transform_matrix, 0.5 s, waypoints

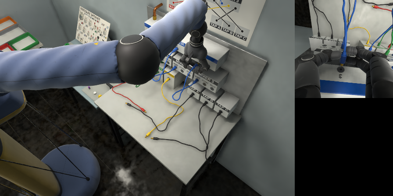R 903 -500 1160, 11 2 -99, -20 98 0, 8, tips 0 -17 158, 15 12 160, -15 14 160. Base. Camera 254 -970 1961, 35 49 -80, 76 -64 -6
matrix: -0.974 -0.200 0.110 0.903 -0.199 0.980 0.024 -0.500 -0.113 0.001 -0.994 1.160; gripper: 0.008; thumb: 0.000 -0.017 0.158; index: 0.015 0.012 0.160; middle: -0.015 0.014 0.160
base: 0.000 0.000 0.000

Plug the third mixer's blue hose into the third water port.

matrix: -0.974 -0.200 0.109 0.910 -0.199 0.980 0.024 -0.499 -0.112 0.001 -0.994 1.160; gripper: 0.000; thumb: 0.000 -0.010 0.155; index: 0.015 0.008 0.157; middle: -0.015 0.008 0.157
base: 0.000 0.000 -0.001
